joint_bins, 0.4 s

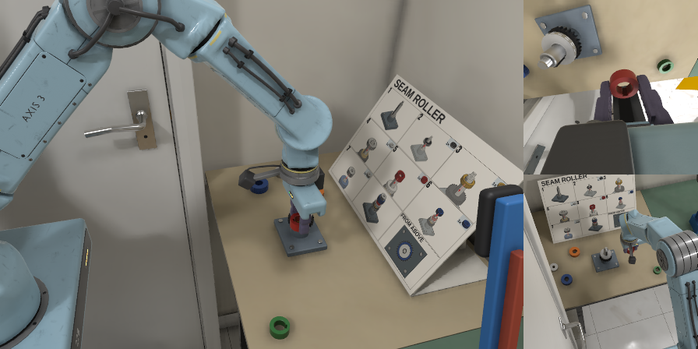R joints -6 39 -2 99 -12 50 -12, 590 47 143, 0 0 -100, 5 -100 0, 34. Torso joints 542. Base. Camera 384 -504 668, 20 78 -60, 97 -24 0

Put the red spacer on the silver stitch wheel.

121 128 127 120 126 137 134 0 128 128 128 128
